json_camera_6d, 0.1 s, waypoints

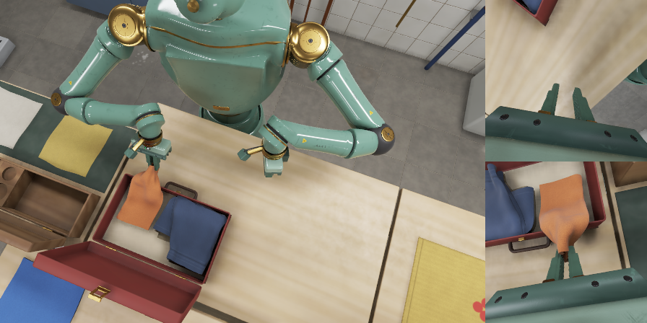R -295 13 1011, -14 66 74, -95 -30 8, 10. L 80 23 939, -3 45 89, -3 -90 44, 28. Base. Camera 1060, 0 -29 -96
{"right": {"position": [-0.295, 0.013, 1.011], "rotation": [-0.278, 0.691, -0.668, -0.950, -0.302, 0.083], "gripper": 0.010}, "left": {"position": [0.080, 0.023, 0.939], "rotation": [-0.999, 0.017, -0.037, -0.032, -0.895, 0.445], "gripper": 0.028}, "base": [0.000, 0.000, 0.000]}

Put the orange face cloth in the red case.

{"right": {"position": [-0.294, 0.011, 1.012], "rotation": [-0.279, 0.701, -0.656, -0.951, -0.297, 0.086], "gripper": 0.008}, "left": {"position": [0.080, 0.023, 0.939], "rotation": [-0.999, 0.017, -0.035, -0.031, -0.894, 0.447], "gripper": 0.028}, "base": [0.000, 0.000, 0.000]}
